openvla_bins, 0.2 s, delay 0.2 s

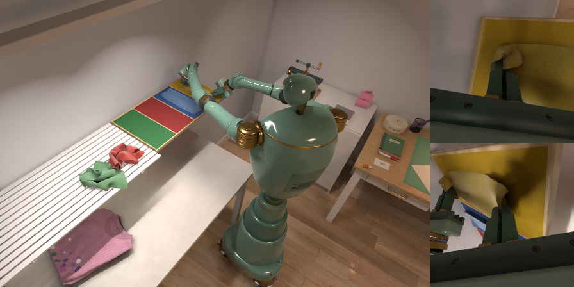R -18 -307 1888, -73 26 63, 51 82 25, 3. L -194 -398 1960, -25 11 96, 64 76 8, 3. Base. Camera 2302, 8 -71 -70

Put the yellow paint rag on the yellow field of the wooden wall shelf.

127 129 128 121 132 121 12 121 124 131 135 118 137 35 128 128 128
